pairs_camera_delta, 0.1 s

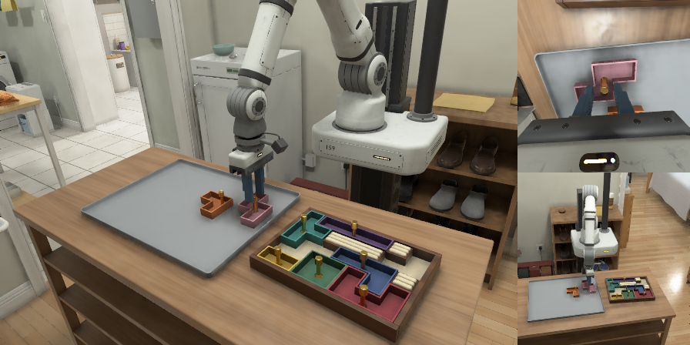R -10 49 917, 7 89 45, -59 40 -70, 32. Base. Camera 1378, -6 -89 -45

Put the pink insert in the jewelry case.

position x=+0 y=+12 z=+6 rotation rx=+0.1 ry=-0.3 rz=+0.6
